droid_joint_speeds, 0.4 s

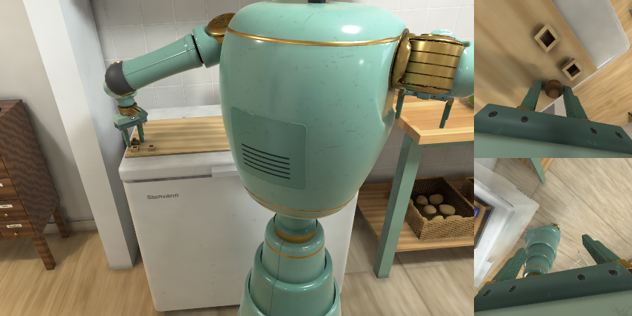R joints 75 54 -78 128 119 -116 112, 354 -210 200, 0 0 -100, 0 -100 0, 110. L joints 117 135 -128 78 100 -78 -132, 13 695 23, 0 0 -100, -97 26 0, 44. Torso joints 419. Base. Camera -722 -341 673, 68 51 -52, 58 -81 -4

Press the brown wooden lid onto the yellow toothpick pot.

[0.00, 0.00, 0.00, 0.00, 0.00, 0.00, 0.00, 0.00, 0.00, 0.00, -0.01, 0.00, 0.00, 0.00, 0.00, 0.96, 0.000, 0.000, 0.000, 0.000]
